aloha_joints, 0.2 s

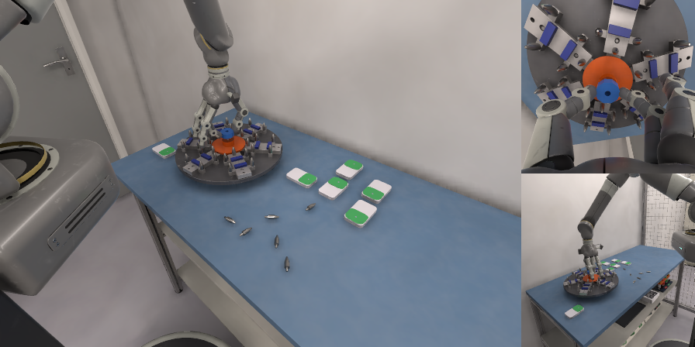R joints 23 49 15 96 -31 43 -137, 627 -111 120, 0 0 -100, -63 78 0, 36, tips 0 -31 176, 30 95 176, 0 28 178, -30 95 176. Torso joints 940. Base. Camera -147 -376 556, 78 16 -61, 17 -98 -5
[0.398, 0.864, 0.270, 1.677, -0.533, 0.747, -2.388, 0.24, 0.000, -0.031, 0.176, 0.030, 0.095, 0.176, 0.000, 0.028, 0.178, -0.030, 0.095, 0.176, 0.940, 0.000, 0.000, 0.000]

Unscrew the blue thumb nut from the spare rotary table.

[0.456, 0.876, 0.345, 1.680, -0.629, 0.766, -2.758, 0.14, 0.000, -0.013, 0.169, 0.030, 0.094, 0.176, 0.000, 0.000, 0.167, -0.030, 0.094, 0.176, 0.941, 0.000, 0.000, 0.000]
